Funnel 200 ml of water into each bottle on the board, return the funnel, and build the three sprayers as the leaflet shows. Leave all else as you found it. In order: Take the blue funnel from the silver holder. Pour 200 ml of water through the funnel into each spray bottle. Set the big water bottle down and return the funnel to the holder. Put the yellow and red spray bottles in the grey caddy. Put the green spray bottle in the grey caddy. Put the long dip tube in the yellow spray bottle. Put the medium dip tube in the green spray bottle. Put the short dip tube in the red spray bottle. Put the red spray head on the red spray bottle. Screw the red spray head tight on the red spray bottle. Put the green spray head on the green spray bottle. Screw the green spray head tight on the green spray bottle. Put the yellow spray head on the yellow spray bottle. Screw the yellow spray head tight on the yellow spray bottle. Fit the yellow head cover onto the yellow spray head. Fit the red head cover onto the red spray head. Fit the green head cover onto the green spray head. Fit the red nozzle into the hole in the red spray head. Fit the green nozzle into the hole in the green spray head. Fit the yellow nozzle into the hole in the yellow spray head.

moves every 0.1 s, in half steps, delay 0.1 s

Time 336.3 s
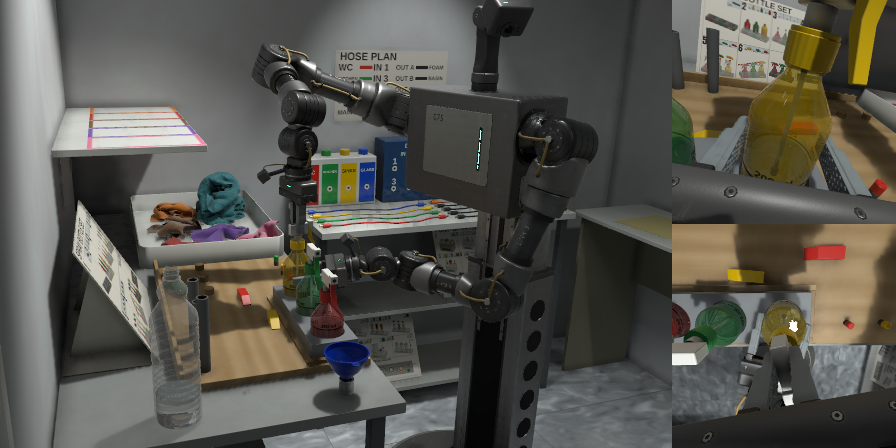C517 R481624629501600500453500588014e462529681 L478652629401514493493500600071e597651598

R501506502500568500500
R501506502500568500500
R501506502500568500500
R500506500502568499500
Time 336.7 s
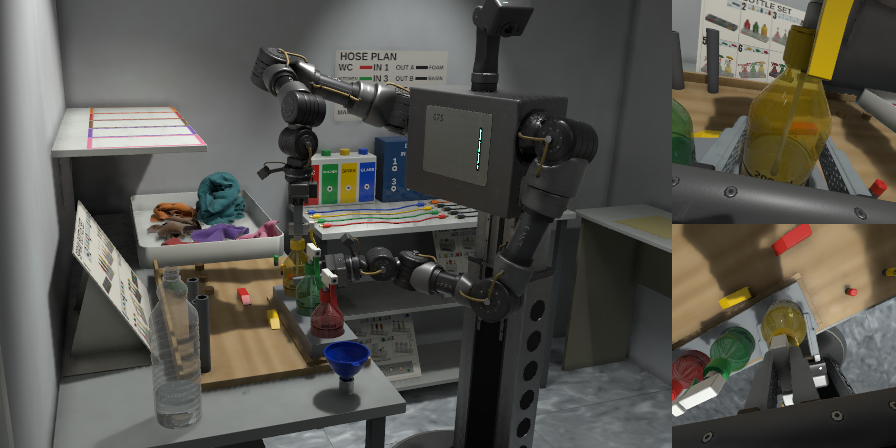C517 R481624629501600500498500600014e461531682 L478652629401514493493500600071e597651598

R500506500502570499500
R501506502502570499500
R501506502501568502500
R501506502503568501500
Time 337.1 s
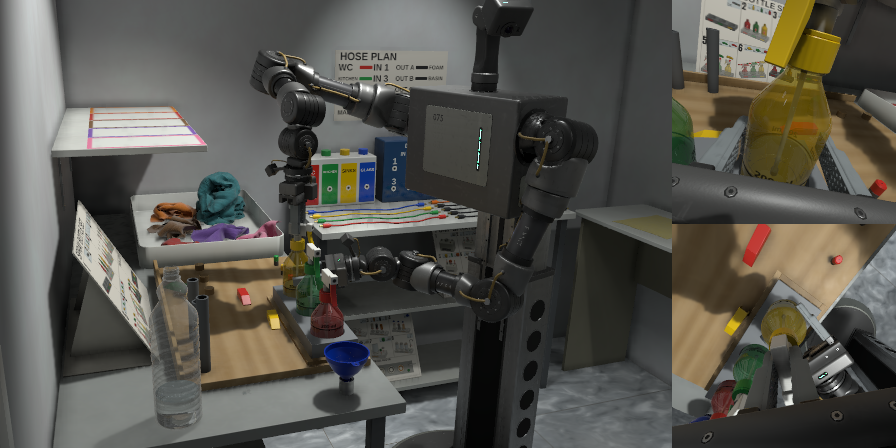C517 R481624629501600500545500590014e460533682 L478652629401514493493500600071e597651598

R499506503502568499500
R499506503502568499500
R501506502502568499500
R501506502502568499500
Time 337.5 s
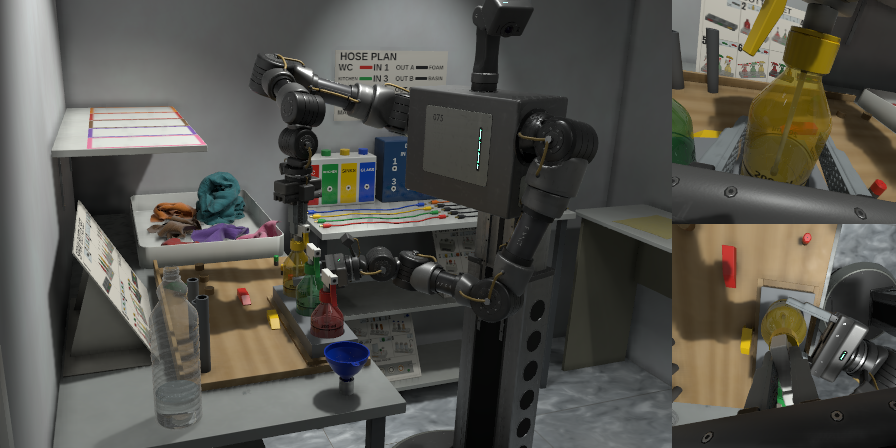C517 R481624629500600499580500560014e460535683 L478652629401514493493500600071e597651598

R501506502502570499500
R501506504502570499500
R501506504502568499500
R501506504502568499500
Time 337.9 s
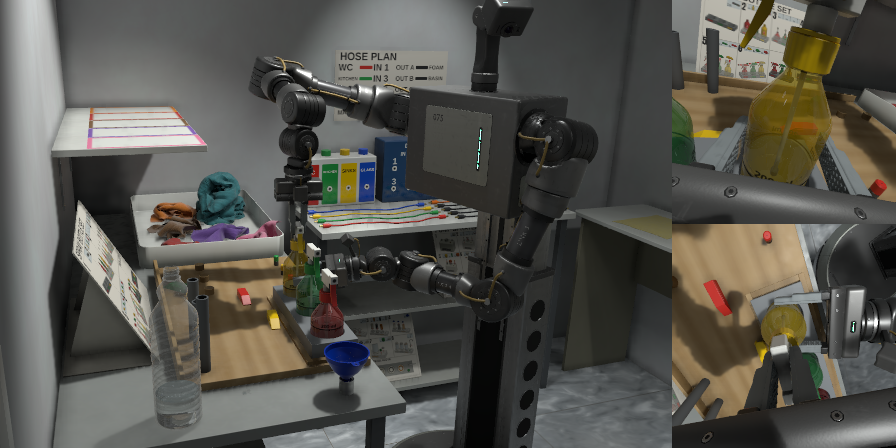C517 R481624629500600499599500516014e459536683 L478652629401514493493500600071e598651598

R501506502504568499500
R501506502504568499500
R501506504501568497500
R501506504501566497500
